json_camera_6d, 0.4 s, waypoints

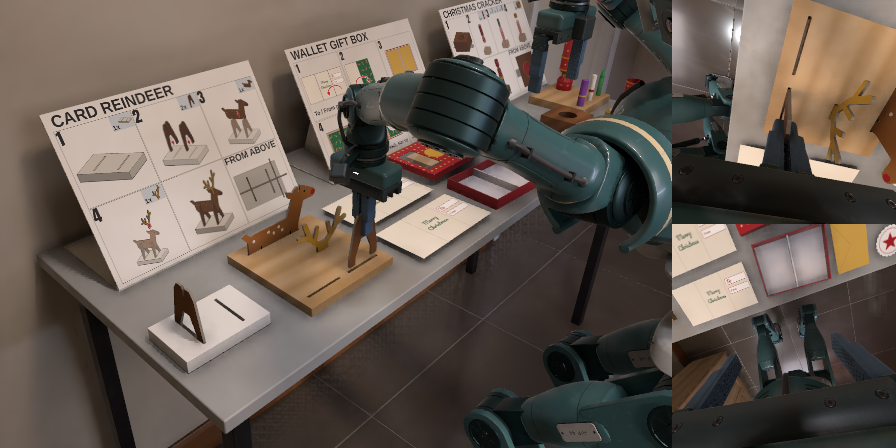R 389 -259 1087, -1 86 52, 76 -33 56, 110. L 45 3 1004, -1 86 52, -75 -35 57, 3. Base. Camera 615, 1 -86 -52
{"right": {"position": [0.389, -0.259, 1.087], "rotation": [-0.651, -0.398, 0.647, 0.759, -0.330, 0.561], "gripper": 0.110}, "left": {"position": [0.045, 0.003, 1.004], "rotation": [-0.664, 0.381, -0.644, -0.748, -0.347, 0.565], "gripper": 0.003}, "base": [0.000, 0.000, 0.000]}

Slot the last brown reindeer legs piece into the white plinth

{"right": {"position": [0.389, -0.259, 1.087], "rotation": [-0.651, -0.398, 0.647, 0.759, -0.330, 0.561], "gripper": 0.110}, "left": {"position": [0.023, -0.024, 0.971], "rotation": [-0.440, 0.461, -0.771, -0.898, -0.234, 0.373], "gripper": 0.000}, "base": [0.000, 0.000, 0.000]}
